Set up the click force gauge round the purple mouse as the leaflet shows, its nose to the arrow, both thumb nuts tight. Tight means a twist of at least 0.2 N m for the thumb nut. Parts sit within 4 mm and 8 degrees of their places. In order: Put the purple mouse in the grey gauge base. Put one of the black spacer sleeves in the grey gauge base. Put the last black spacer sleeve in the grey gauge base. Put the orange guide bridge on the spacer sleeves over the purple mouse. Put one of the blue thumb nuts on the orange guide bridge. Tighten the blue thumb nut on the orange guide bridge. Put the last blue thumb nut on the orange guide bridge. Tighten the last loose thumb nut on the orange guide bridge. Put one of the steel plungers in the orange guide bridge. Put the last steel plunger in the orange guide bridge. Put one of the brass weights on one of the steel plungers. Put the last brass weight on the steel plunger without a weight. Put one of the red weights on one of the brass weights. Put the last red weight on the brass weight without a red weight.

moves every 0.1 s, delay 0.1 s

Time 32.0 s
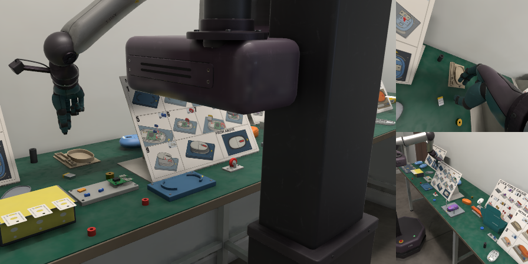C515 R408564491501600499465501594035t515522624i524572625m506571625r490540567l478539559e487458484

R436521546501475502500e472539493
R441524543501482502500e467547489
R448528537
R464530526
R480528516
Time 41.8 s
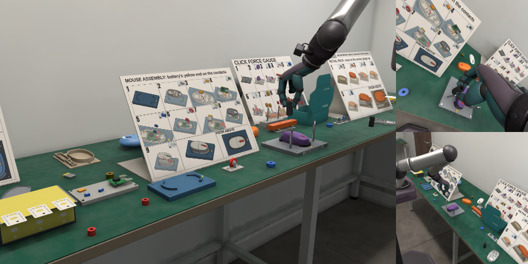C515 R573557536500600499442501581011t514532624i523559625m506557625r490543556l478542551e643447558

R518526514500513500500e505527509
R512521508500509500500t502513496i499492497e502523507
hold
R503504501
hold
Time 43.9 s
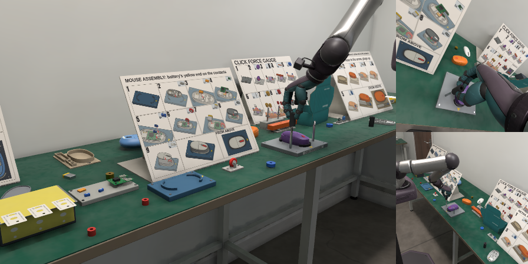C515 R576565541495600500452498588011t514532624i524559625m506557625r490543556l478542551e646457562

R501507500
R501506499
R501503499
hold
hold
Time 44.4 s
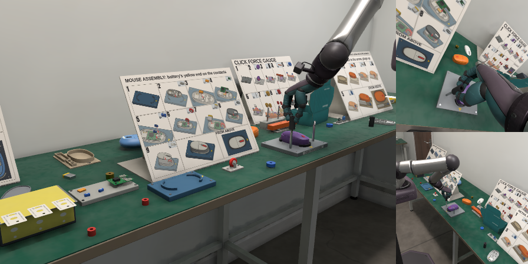C515 R576568541495600500452498588011t514532624i524559625m506557625r490543556l478542551e645460562

R501505500t503514496i498492497
R501513500
R500522499
R500529499t501509498i499494498m500496499e494529503
R501531499
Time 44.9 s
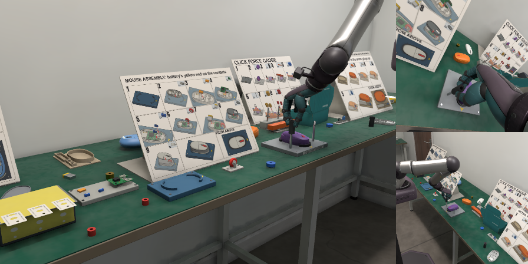C515 R576573541495600500452498588011t515532624i524559625m506556625r490543556l478542551e644463562

R501530500
R501524499
R501519499
R501511499
hold
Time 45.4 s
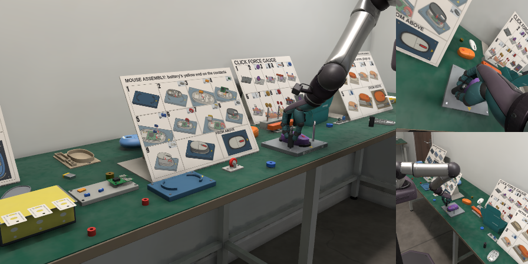C515 R576584541495600500452498588012t515531624i524559625m507556625r490543556l478542551e642473563

hold
hold
Rt500507498i499495499m500497499
Rt500502500i500498500m500499500
Rt500499500i500501500m500501500
Rt500497500i500503500m500503500
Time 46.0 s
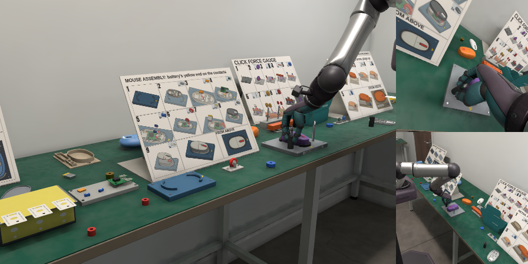C515 R576584541495600500452497588013t515530625i524559625m507557626r490543556l478542551e642474563

Rt500495500i500505500m500505500
Rt500489500i500512500m500516500r500498504l500500503
Rt500494500i500509500m500513500r500499503l500499503
Rm500508500r500498507l501498506
Rr500499504
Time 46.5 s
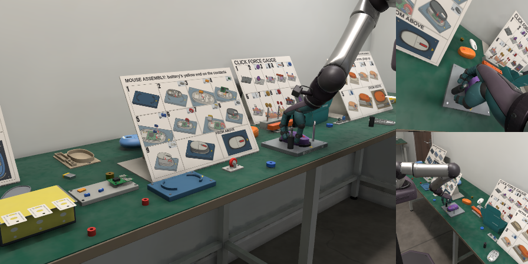C515 R576584541495600500452498588034t515521625i524570625m507570626r490542559l478541553e642474563

Rr500500504l500500503
R501498500r500500502l500500502
R501489500r500500502
R501478500r500500502e506482500
R500465500r500500502l500500501e507473498
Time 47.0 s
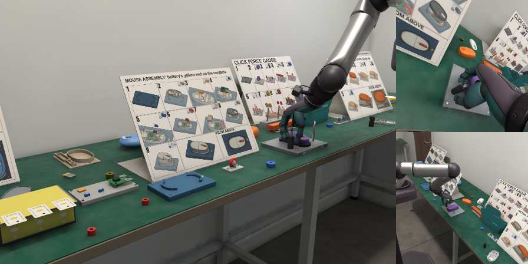C515 R576583541495600500452498588035t515522625i524571625m507571626r490541564l478540558e642472563

R501458500r500499501e510466497
R508459505e516461496
R517465513e526461495
R532477525500500499500l501499500e541466495
R546488537e555470493
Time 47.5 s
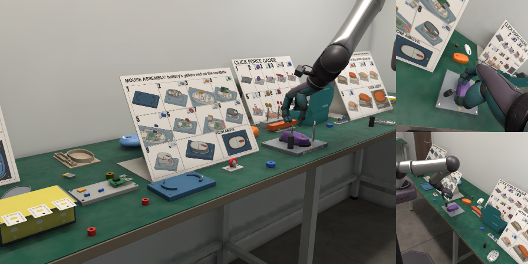C515 R579568544495600500452497588035t515522625i524571625m507571626r490540566l478540559e651457562

R557497545e564473490
R562502549e566478486
R565504551500500499500e564480482
R566505552e560483479
R567505552e555486477
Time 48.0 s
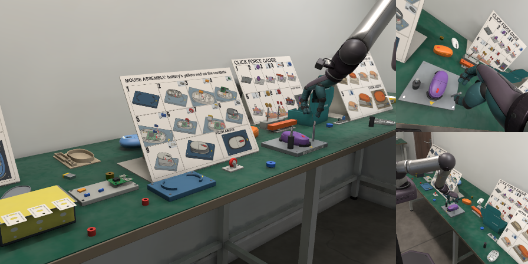C515 R600567560496600500452498588035t515522625i524571625m507571626r490540566l479539559e672449558

R567505551500501499500e551489477
R567505552e546493477
R565505552e540497479
R565505552500500499500e535500481
R565504552
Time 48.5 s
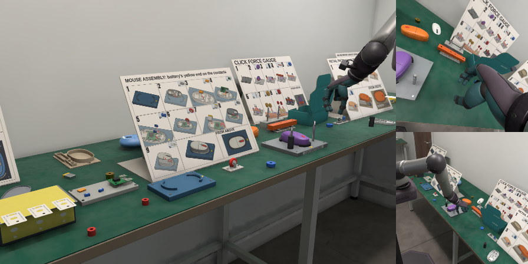C515 R627569582497600500452499588035t515522625i524571625m507571626r490540566l479539559e692445549

R566504552
R566505551500500499500
R565504551
R565504551
R564504551500501499500
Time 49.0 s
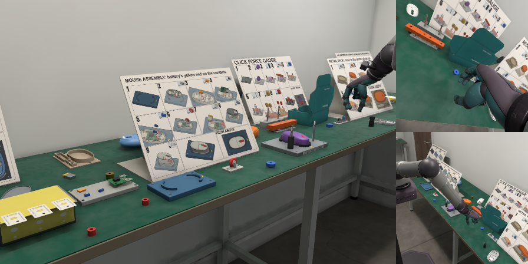C515 R654571604498600499452500588035t515522625i524571625m507571626r490540566l479539559e703448543

R563505551
R558510547
R551515540501500499500
R535520527
R521522515
